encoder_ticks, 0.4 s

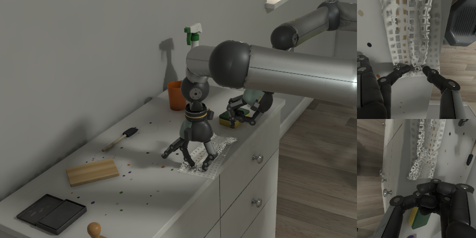R joints 84 26 -89 112 -74 -33 151, 560 -11 48, 49 21 -85, 81 26 53, 0, tips 0 22 106, 23 11 108, 0 17 147, -23 11 108. L joints 104 31 -117 88 -70 13 145, 585 204 21, 0 0 -100, -100 3 0, 25, tips 0 22 145, 23 -100 132, 0 -20 146, -23 -100 131. Torso joints 720. Camera -35 1238 776, 49 -75 -45, -85 -52 -5
3006,2343,1036,3317,1211,1669,3770,0,0,22,106,23,11,108,0,17,147,-23,11,108,3232,2397,715,3050,1251,2190,3701,25,0,22,145,23,-100,132,0,-20,146,-23,-100,131,720

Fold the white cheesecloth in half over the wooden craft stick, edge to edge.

3006,2343,1036,3317,1211,1668,3770,0,0,22,105,23,11,108,0,14,146,-23,10,109,3230,2397,714,3049,1253,2188,3700,26,0,23,145,23,-102,129,0,-21,146,-23,-102,129,720
